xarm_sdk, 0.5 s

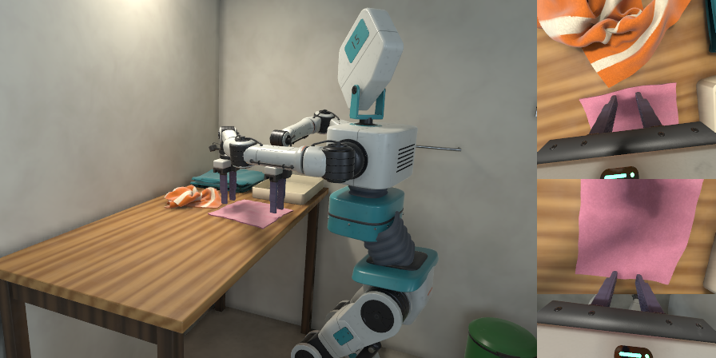R 374 26 842, 1 0 -100, 7 -100 0, 43. L 590 47 840, 0 -4 -100, 6 -100 4, 43. Base. Camera -400 1242 1290, 54 -81 -23, -82 -56 4
right.set_servo_cartesian([373.8, 26.2, 841.6, 179.8, -0.4, 4.1])
right.set_gripper_position(285)
left.set_servo_cartesian([589.5, 47.4, 839.6, 177.6, 0.0, 3.6])
left.set_gripper_position(285)
base.move(0.0, 0.0, 0.0)

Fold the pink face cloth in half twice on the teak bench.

right.set_servo_cartesian([371.8, 29.0, 824.1, 180.3, -0.4, 4.0])
left.set_servo_cartesian([593.8, 40.1, 824.0, 179.9, -0.1, 3.7])
